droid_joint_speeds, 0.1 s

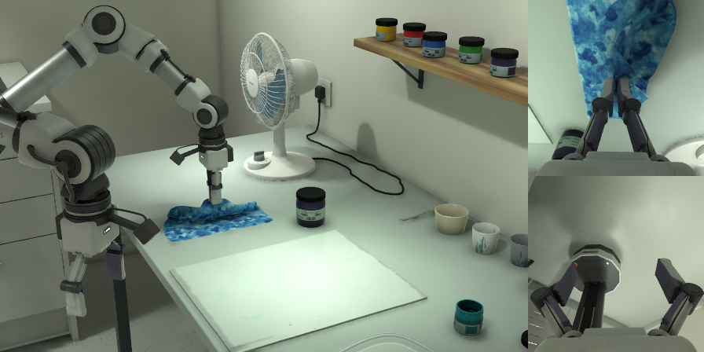R joints 133 0 56 0 -77 0, 679 -248 240, 0 -1 -100, 0 -100 1, 96. L joints 141 39 91 -40 -49 -136, 539 500 67, 1 0 -100, -68 73 0, 4. Torso joints 513. Camera 1233 -1062 806, -32 87 -37, 94 33 -2

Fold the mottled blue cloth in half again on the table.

[0.00, 0.00, 0.00, 0.00, 0.00, 0.00, 0.00, 0.33, 0.33, 0.09, -0.37, -0.27, 0.08, 1.00, 0.000]
